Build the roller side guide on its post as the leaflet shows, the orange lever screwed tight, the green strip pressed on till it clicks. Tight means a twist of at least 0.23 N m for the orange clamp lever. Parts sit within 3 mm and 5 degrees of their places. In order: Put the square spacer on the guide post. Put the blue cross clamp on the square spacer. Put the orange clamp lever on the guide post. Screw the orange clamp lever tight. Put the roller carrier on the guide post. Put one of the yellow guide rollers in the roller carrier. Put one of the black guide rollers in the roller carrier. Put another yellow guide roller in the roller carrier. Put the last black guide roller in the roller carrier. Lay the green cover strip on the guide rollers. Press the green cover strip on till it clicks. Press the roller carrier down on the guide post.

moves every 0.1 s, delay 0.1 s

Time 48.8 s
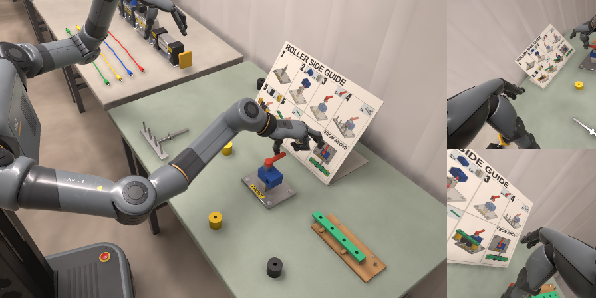C544 R554688442534594503594466505096t519486621i529606623m506608625r487540566e452663375 L455640524500600500405500470096t517513622i529394623m506393625r482393621e380663540

R497481503
R493472499e504489493 L499499500
R485468492
R483475490t505497501
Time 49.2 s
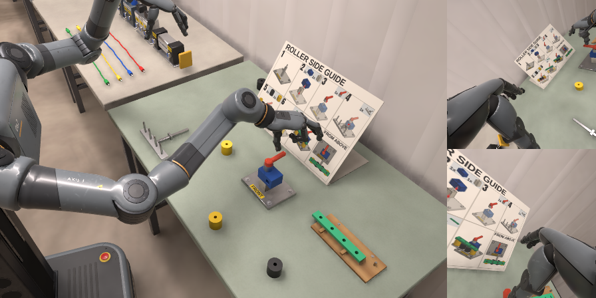C544 R552680443535594502594465505096t509492622i529606623m506608625r487540566e452661374 L456640524500600500404500471096t517513622i529394623m506393625r482393621e381663540

R491488495t508495500 L499500500
R498498501
hold
hold
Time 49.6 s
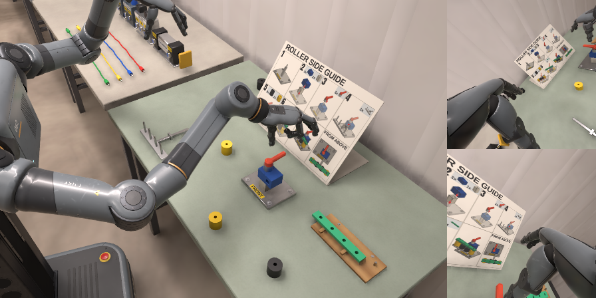C544 R548675441534594502594466505096t516488622i529606623m506608625r487540566e452660370 L455640524500600500404500471096t517513622i529394623m506393625r482393621e380663540

hold
R499499498
R500500497 L501500499
hold
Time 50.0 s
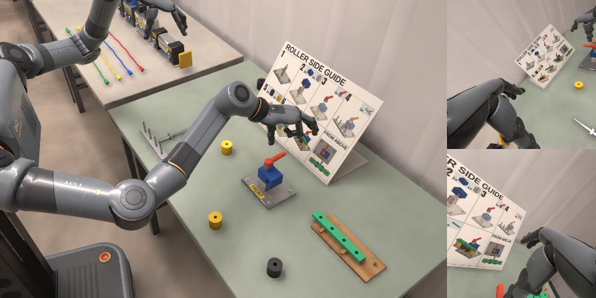C544 R548675441534594502594466505096t516488622i529606623m506608625r487540566e453660370 L455640524500600500404500470096t517513622i529394623m506393625r482393621e380663540

hold
hold
hold
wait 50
R481500506499497502500t500502501i500498501m500497500
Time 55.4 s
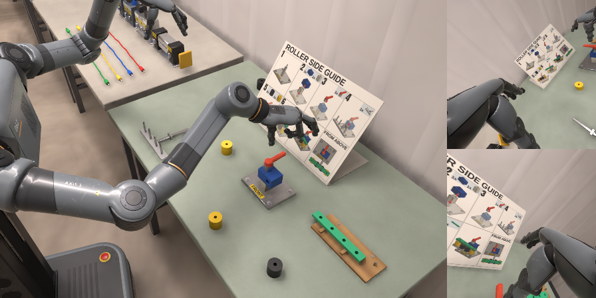C544 R548675441534594502594466505096t516488622i529606623m506608625r487540566e453660369 L455641524500600500404500470096t517513622i529394623m506393625r482393621e380663540

R463501514499495503500t500504502i500495502m500494500
R454504517499494504500
R451508518498493505500i500496501m500499500e496509491
R451511517498493505500t500504501i500497500m500501500e496508492
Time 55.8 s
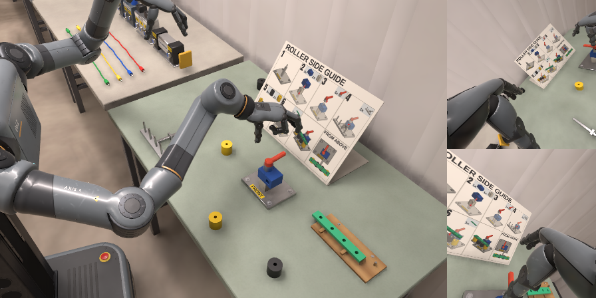C544 R535676446531595503594469512095t517490623i529602625m506602625r487540566e451664366 L455641524500600500404500470096t517513622i529394623m506393625r482393621e380663540

R451511517498493505500t500506501i500499500m500497500
R453511517498493505500t500501500m500498500
R454511519498493506500t500504500i500497500m500495500
R453511519498493506500t500506500m500495500
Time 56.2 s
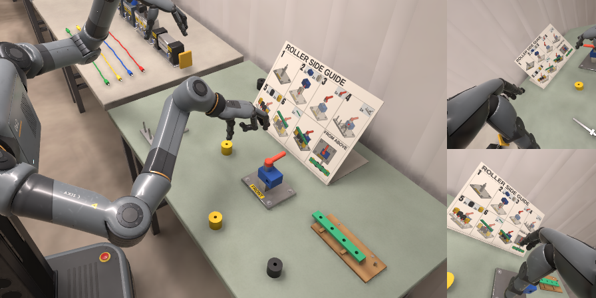C544 R514680453525597504594475522089t517495624i528600625m506601625r487540566e449668364 L455641524500600500404500470096t517513622i529394623m506393625r482393621e380663540

R452512518498493505500t500508500i500495499m500493500
R453512517498493505500e497508505
R453512518498493505500t500505499i500496500m500495500e497507507
R452512518499493505500t500502499i499494500m500495500e497508510
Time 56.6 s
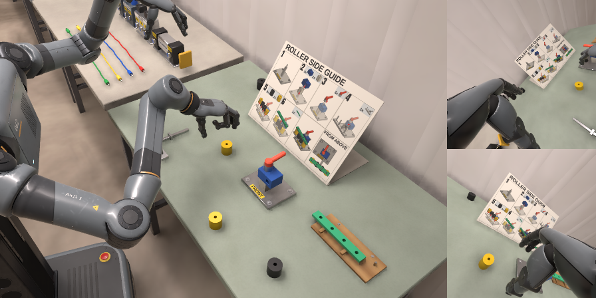C544 R494685461517598503593483533075t517503624i528594625m506594625r487540566e448672366 L455641524500600500404500470096t517513622i529394623m506393625r482393621e380663540

R452512518499493505500t500503500m500495500
R452511518498493505500t500504500i500495500m500495500
R452509518498494505500t500505500i500495500m500495500
R452509518498494505500i500495500m500495500
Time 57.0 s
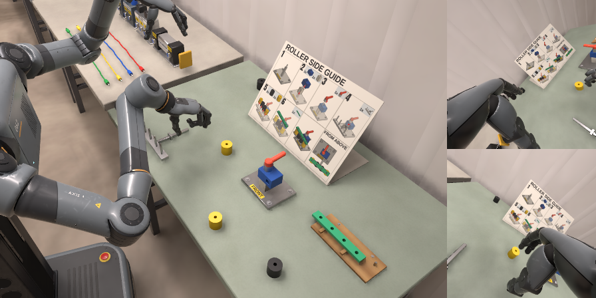C544 R473690469510599503590490542065t517507624i527588625m506588625r487540566e446676371 L455641524500600500404500470096t517513622i529394623m506393625r482393621e380663540

R453510519498493505500t500504500i500495500m500495500
R454513518499492505500t500504500i500495500m500495500
R458517515499493505500t500504500i500495500m500495500e493507514
R471521510499496503500t500504500
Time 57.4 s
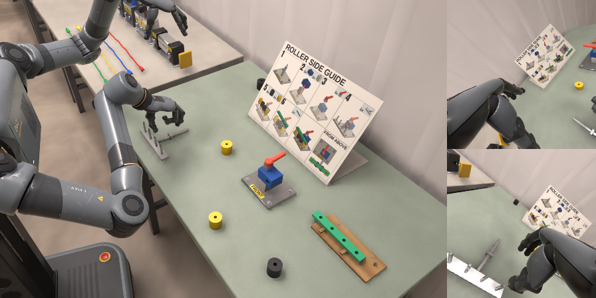C544 R452695477503600501586497552053t517512624i527581625m506582625r487540566e443680379 L455641524500600500404500470096t517513622i529394623m506393625r482393621e380663540

R485522505t500505500i500497500m500497500
R494515502t500501500i500499500m500499500
hold
Rt500499500i500501500
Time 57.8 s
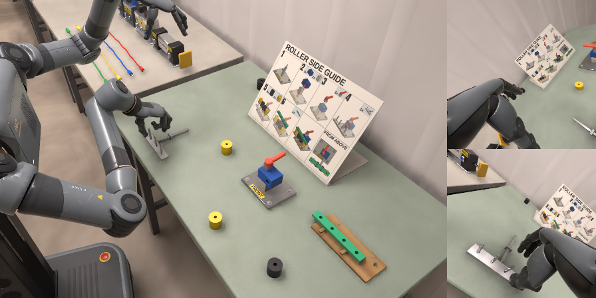C544 R443703480501600500584500555045t517516624i526577625m506578625r487540566e441683381 L455641524500600500404500470096t517513622i529394623m506393625r482393621e380663540

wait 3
R501500500
R501500501
hold
hold
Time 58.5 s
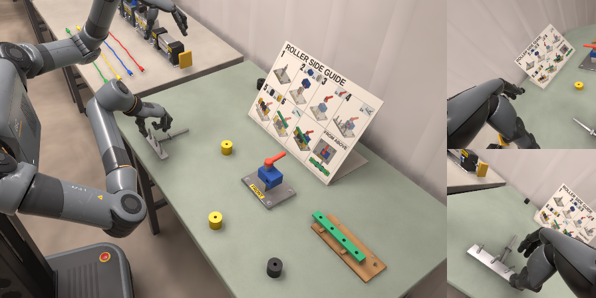C544 R444703480500600500584500555046t517515624i526578625m506578625r487540566e441683381 L455641524500600500404500470096t517513622i529394623m506393625r482393621e380663540

hold
R499515499
R499529499
R499533499
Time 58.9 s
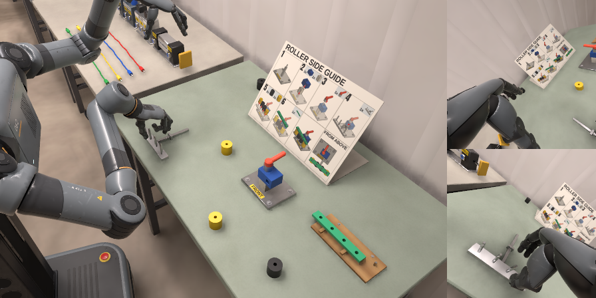C544 R443708480500600500584500555046t517515624i526578625m506578625r487540566e440684380 L455641524500600500404500470096t517513622i529394623m506393625r482393621e380663540

R499529499
R499523500e498504495
R500516500
R500508500
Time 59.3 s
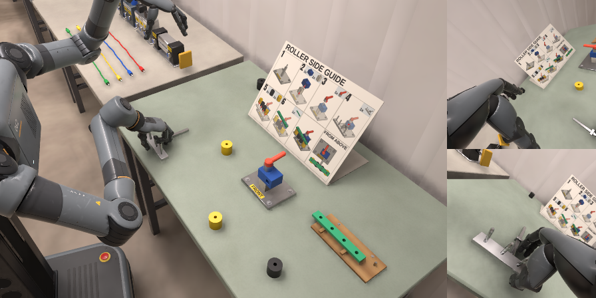C544 R443719480500600500584500555046t517515624i526578625m506578625r487540566e438687378 L455641524500600500404500470096t517513622i529394623m506393625r482393621e380663540

R500503500
R500501500
hold
hold
R499502499t500503500i500497500m500497500
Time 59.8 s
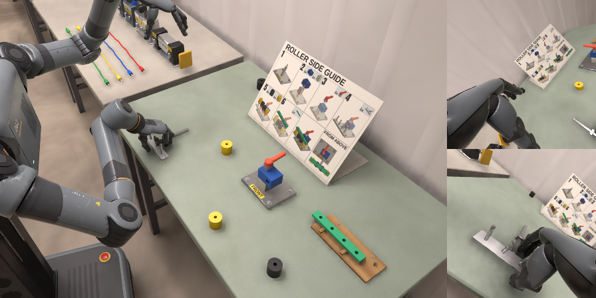C544 R443720480500600500584500555046t517515624i526578625m506578625r487540566e438688377 L455641524500600500404500470096t517513622i529394623m506393625r482393621e380663540

R499504498t500509500i499492500m500491500
Rt500512500i499488500m500488500
Rt500512500i499488500m500488500
Rt500512500i499495500m500498500
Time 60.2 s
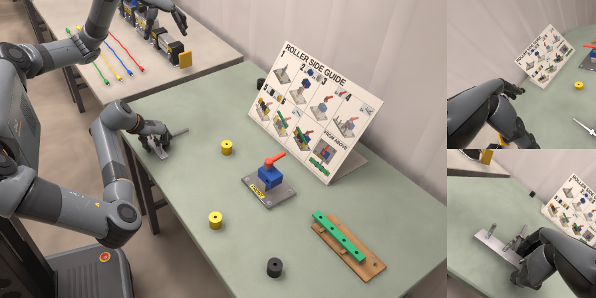C544 R443721479500600500584500555030t517522624i525569625m506568625r487540566e438688377 L455640523500600500404500470096t517513622i529394623m506393625r482393621e380663540

Rt500502500i500497500m500502500
R501504500499500500500t501514496i500494498m500493497r500501499
R501503500t503527490i499486495m500485494r500500497
R501501499t504537484i498481493m500482492
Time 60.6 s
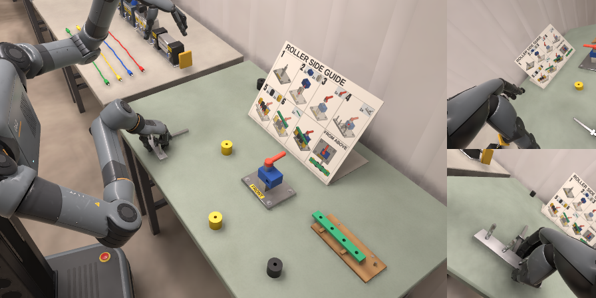C544 R443721480500600500584501555023t517525624i525565625m506565624r487540565e438688377 L455640523500600500404500470096t517513622i529394623m506393625r482393621e380663540

R501499499r500500497
R501494500t505536485i498481493m500482492r500500497
R500489500r500500497
R500485500r500500497
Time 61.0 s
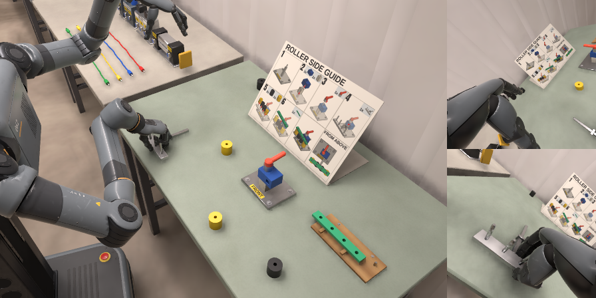C544 R443720479500600499584501555022t516527623i525565624m506565624r487540561e438688377 L455641524500600500404500470096t517513622i529394623m506393625r482393621e380663540

R500484500
R500488500r500501498
hold
hold
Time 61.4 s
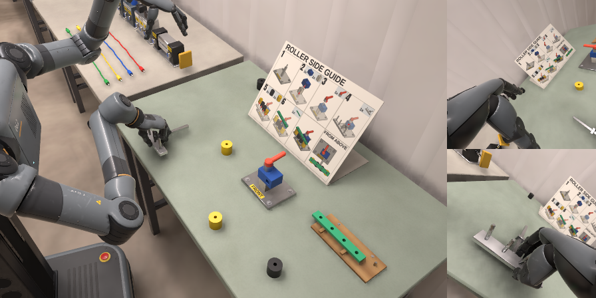C544 R443715479500600499584501555022t516527623i525565624m506565624r487541559e439686378 L455641524500600500404500470096t517513622i529394623m506393625r482393621e380663540

R500499500501500500500r500501498
hold
hold
R511492484
R523485468e506492465
